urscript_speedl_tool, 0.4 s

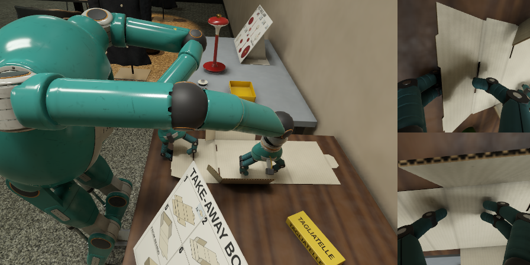R 225 624 582, -2 98 21, -100 -2 1, 60, tips 0 -38 137, 12 41 138, -12 38 138. L -23 627 648, 37 93 1, 93 -37 2, 27, tips 0 23 129, 12 -21 130, -12 -22 130. Base. Camera 637, 3 63 78, 100 -5 0

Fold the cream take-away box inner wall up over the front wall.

speedl(in_tool([-0.001, 0.003, -0.001, 0.00, 0.00, 0.00]), a=5) # right
rq_move(130) # right
set_thumb([0.000, 0.000, 0.000]) # right
set_index([0.000, -0.004, -0.001]) # right
set_middle([0.000, 0.000, 0.000]) # right
speedl(in_tool([-0.001, 0.076, -0.045, 0.28, -0.01, -0.01]), a=5) # left
rq_move(226) # left
set_thumb([0.000, -0.020, -0.008]) # left
set_index([0.000, 0.017, -0.005]) # left
set_middle([0.000, 0.017, -0.004]) # left
set_base([0.000, 0.000, 0.000])
